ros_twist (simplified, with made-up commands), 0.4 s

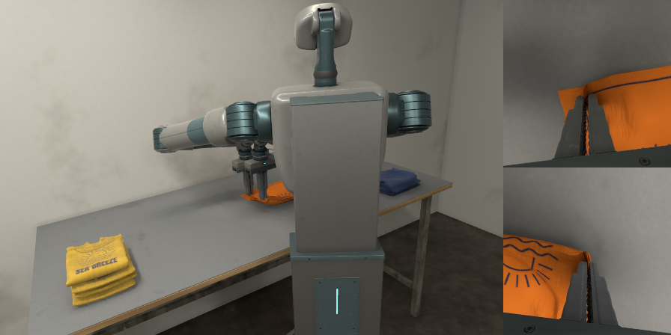R 370 224 54, 0 0 -100, -59 81 0, 3. L 502 296 15, 0 0 -100, 60 -80 0, 5. Base. Camera -946 118 665, 93 10 -34, 8 -99 -8

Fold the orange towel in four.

right_twist: {linear: {x: 0.000, y: 0.000, z: 0.000}, angular: {x: 0.00, y: 0.00, z: 0.00}}
right_gripper: {position: 0.005}
left_twist: {linear: {x: -0.004, y: 0.003, z: -0.002}, angular: {x: 0.00, y: 0.01, z: 0.00}}
left_gripper: {position: 0.021}
cmd_vel: {linear: {x: 0.000, y: 0.000}, angular: {z: 0.000}}
